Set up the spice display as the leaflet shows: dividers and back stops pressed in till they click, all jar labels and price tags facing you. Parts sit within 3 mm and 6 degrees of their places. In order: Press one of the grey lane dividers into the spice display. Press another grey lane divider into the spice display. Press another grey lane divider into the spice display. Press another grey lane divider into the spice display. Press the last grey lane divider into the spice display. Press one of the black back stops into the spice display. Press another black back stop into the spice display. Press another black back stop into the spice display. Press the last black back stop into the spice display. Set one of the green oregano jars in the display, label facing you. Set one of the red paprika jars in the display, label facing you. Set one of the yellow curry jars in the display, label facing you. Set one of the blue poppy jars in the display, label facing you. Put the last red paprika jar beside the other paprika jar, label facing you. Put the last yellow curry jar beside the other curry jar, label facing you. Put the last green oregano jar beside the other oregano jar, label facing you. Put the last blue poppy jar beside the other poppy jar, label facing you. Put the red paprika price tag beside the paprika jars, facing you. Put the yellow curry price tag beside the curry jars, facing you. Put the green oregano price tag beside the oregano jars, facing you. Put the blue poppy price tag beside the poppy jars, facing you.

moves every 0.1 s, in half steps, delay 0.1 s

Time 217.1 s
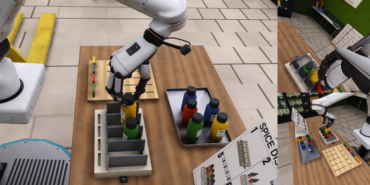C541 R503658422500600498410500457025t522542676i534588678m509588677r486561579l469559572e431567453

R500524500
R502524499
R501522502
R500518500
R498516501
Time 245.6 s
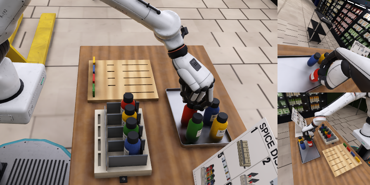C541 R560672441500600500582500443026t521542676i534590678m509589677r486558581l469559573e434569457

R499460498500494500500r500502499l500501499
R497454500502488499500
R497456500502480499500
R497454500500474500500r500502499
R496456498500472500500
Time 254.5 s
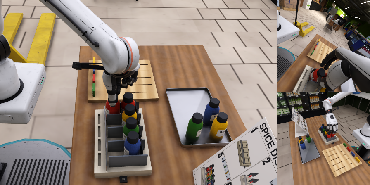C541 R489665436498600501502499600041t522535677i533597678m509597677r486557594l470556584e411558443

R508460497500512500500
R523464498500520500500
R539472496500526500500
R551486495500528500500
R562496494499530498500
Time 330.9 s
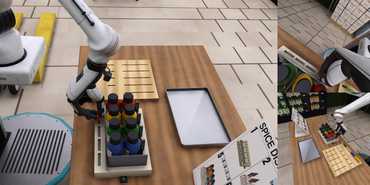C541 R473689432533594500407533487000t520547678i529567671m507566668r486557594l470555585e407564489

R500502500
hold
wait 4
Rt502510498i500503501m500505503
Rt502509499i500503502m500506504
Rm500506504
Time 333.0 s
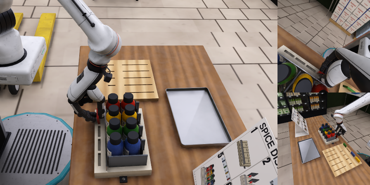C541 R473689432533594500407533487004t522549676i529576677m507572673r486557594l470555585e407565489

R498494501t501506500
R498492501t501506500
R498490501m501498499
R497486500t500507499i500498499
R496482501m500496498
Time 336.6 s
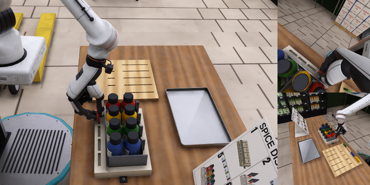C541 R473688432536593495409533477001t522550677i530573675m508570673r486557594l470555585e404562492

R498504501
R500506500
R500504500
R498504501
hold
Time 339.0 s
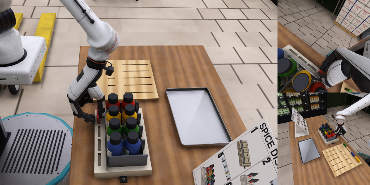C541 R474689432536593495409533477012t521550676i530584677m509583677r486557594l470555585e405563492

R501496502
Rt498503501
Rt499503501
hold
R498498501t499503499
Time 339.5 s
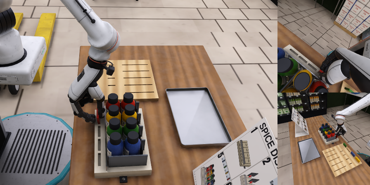C541 R474689432536593495409533477010t520553678i530584677m509583677r486557594l470555585e406563492

Rt499500499
Rt498496500
Rt499496499
Rt499496499
hold
Rt500499500
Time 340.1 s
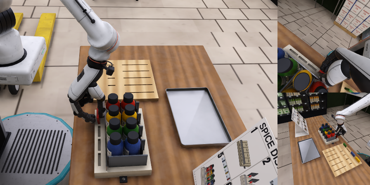C541 R474689432535593495409533477012t519551676i530584677m509583677r486557594l470555585e406563492

Rt501502501
Rt501503501
R498496501t501502501
R498494501t502503501
R496490501t502503500
R496486501t502504499
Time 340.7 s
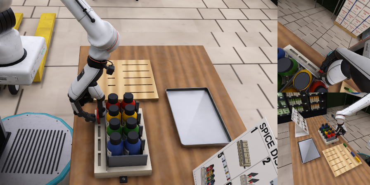C541 R474688432536593495409533477010t521552678i530584677m509583677r486557594l470555585e405563492

R494482502t500500499
R494482502t499496500
R490482503t499496500
R487488502t499497499
R487492502t501502499m499500500
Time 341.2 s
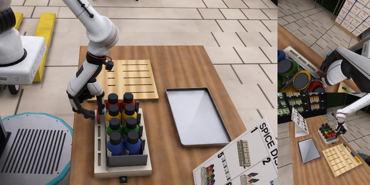C541 R473684433536593495409534477015t521548677i530584677m509583677r486557594l470555585e402561494

R491494502t501504499m499501500
R496496501t502504500i500500501
Rt501502500m499501500
hold
Rm499500500
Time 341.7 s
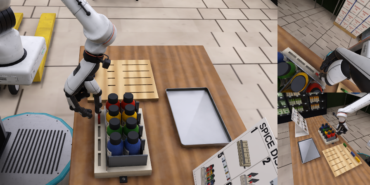C541 R472683433536593495409533477011t522552677i530584678m507584677r486557594l470555585e401560494

Rm499500500
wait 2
R490494507
R482488516
R480488530
R484492539
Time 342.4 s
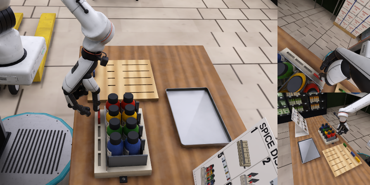C541 R469682436536593495409534476011t522552677i530584678m506584677r486557594l470555585e398559496

R488496551
R489498560501502502500
R489500573
R491500579503502500500
R488502585504502502500
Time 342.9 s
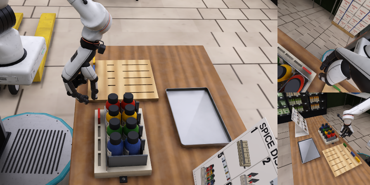C541 R466682453535593494408533478011t522552677i530584678m506584677r486557594l470555585e393556503

R486502592504502502500
R485504595504502502500
R485504598506502501500
R485506595
R487506594504502502500
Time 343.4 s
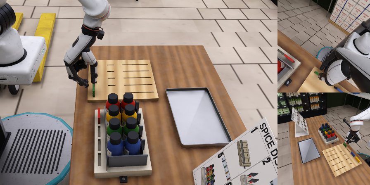C541 R462683479534594495408533480011t522552677i530584678m506584677r486557594l470555585e387554510

R488506591504502502500
R488506585506502501500
R488504578
R490504574
R491504569506502501500
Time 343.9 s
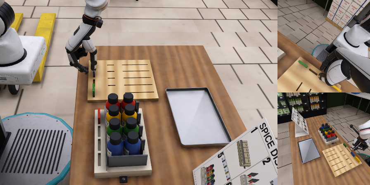C541 R459685504533594495407532483011t522552677i530584678m506584677r486557594l470555585e385553514

R493504562
R494504552
R494504546
R495504541503500500500
R496502535
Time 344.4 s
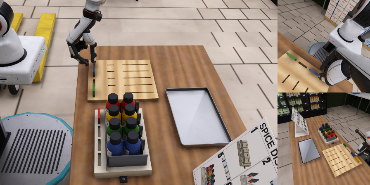C541 R457686517533594496407532484011t522552677i530584678m506584677r486557594l470555585e385553516

R495500526503500500500
R495500521
R498500511503500500500
R500498503
hold
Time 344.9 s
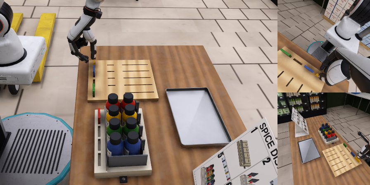C541 R457686521533594497406532485011t522552677i530584678m506584677r486557594l470555585e386553517

hold
R499500498
hold
hold
R500500497
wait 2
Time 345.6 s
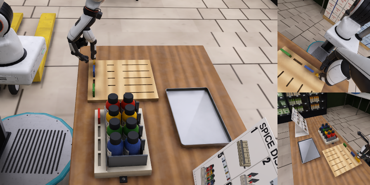C541 R457686521533595497406532485011t522552677i530584678m506584677r486557594l470555585e386553517

hold
Rt500494500i500493498m500493497
hold
Rt500494500i500493498m500493497
Rt499492500i500493497m500494497
Rt499492500i500493497m500494497
Rt499491500i500493497m500494497
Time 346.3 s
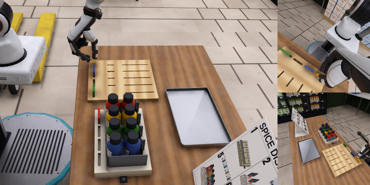C541 R457686521533594497406532485010t522543677i530573675m506575673r486557594l470555585e386553517

Rt499492500i499495498m500495498
hold
hold
hold
R499504498
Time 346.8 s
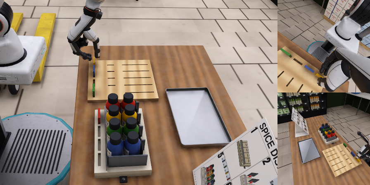C541 R457686521533594497406532485014t520533677i529567672m506569670r486557594l470555585e386553517

R502508499
R503512500
R503516500
R500518500
R499518498
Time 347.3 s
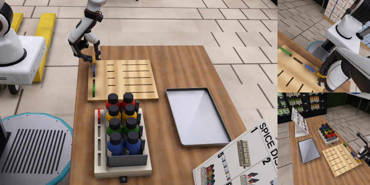C541 R458690521532595497406532485014t520533677i529567672m506569670r486557594l470555585e389554517

R499518498
R499516498
R500510500
R500506500
R502502499
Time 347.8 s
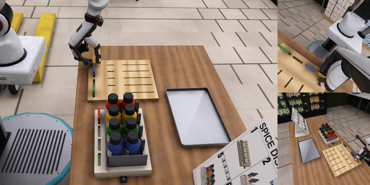C541 R458694521533595497406532485014t520533677i529567672m506569670r486557594l470555585e392555518

hold
hold
hold
Rt500504501
hold
Rt500505501
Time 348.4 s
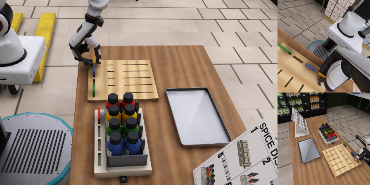C541 R458694521533595497406532485011t520536677i529567672m506569670r486557594l470555585e392555518

Rt501508500
Rt501509499
Rt502509499
Rt502510499i501499500
Ri501498499
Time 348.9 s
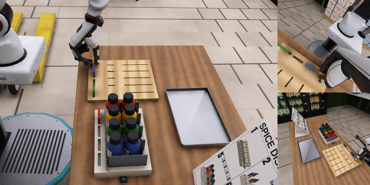C541 R458694521533594497406532485004t522544678i529569673m506569671r486557594l470555585e392555518

Ri500496499
Rt501510498i499495498
Rt501511498m501499499
Rt502512497i499494497m501498499
hold
R499500498
R500500500
R502498499
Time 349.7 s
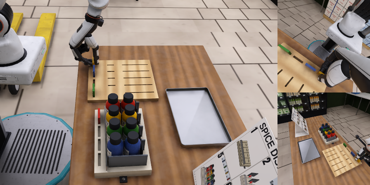C541 R458694521533594497406532485003t522544678i529568673m507568670r486557594l470555585e392555518

R502496499
R502494499t501504499m499500500
R500490500t501506499
R499486498t501508498
R499482498t502510498i500495498
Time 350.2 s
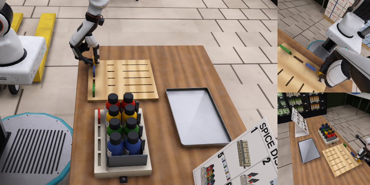C541 R458692521532595497406532485004t522544678i529568673m506569671r486557594l470555585e391555518

R499482498t502513497i500496498
R499482498t503514497i500497498m501498499
hold
hold
hold
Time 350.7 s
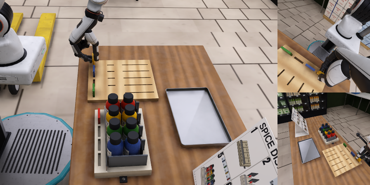C541 R459689521533594497406532485003t522546678i529570673m507569671r486557594l470555585e389554517

hold
hold
R499488498
R498476497
R500466493
R502466486
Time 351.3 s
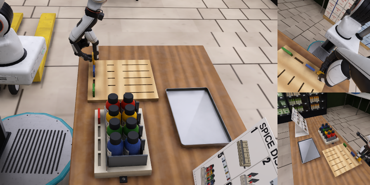C541 R458685521533594498406532485003t522546678i529570673m507569671r486557594l470555585e386553517

R504474468
R504486452
R507496438
R508498430
R508500420
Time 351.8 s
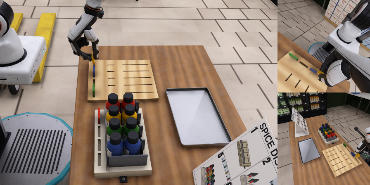C541 R460681509533595498406532485003t522546678i529570673m507569671r486557594l470555585e384553514

R507500415
R507500415
R507500415
R508500412
R508500412
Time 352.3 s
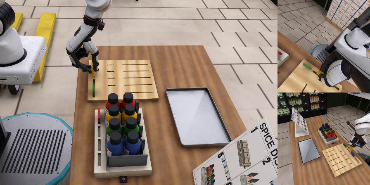C541 R462681487533595499406532485003t522546678i529570673m507569671r486557594l470555585e387554510

R506500414499500498500
R508500412
R509500411
R510502413
R509502414496500498500
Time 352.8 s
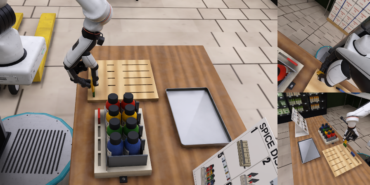C541 R465681460533594499407533485003t523546678i529570673m507569671r486557594l470555585e393556503

R507502415
R506500416
R506500421
R507500425
R507500432
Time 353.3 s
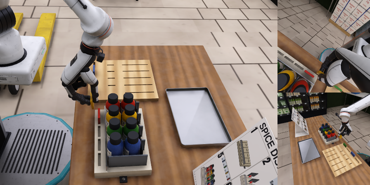C541 R467682440534594499407533485003t523546678i529570673m507569671r486557594l470555585e399559495

R505500436
R506500441
R506502448
R510506456
R510508463
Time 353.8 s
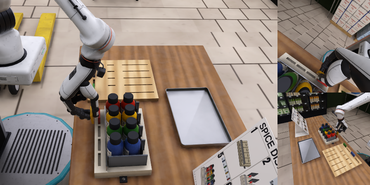C541 R469683423534594499407533485003t523546678i529570673m507569671r486557594l470555585e404563487

R511510472499500498500
R513512481
R515512487
R512508493
R509504498
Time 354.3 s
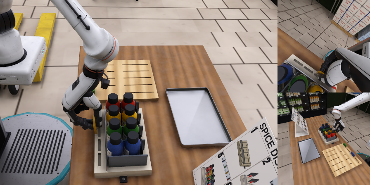C541 R473686417534594499407533484003t523546678i529570673m507569671r486557594l470555585e408567483

R504502499
hold
R498498501
hold
hold
hold
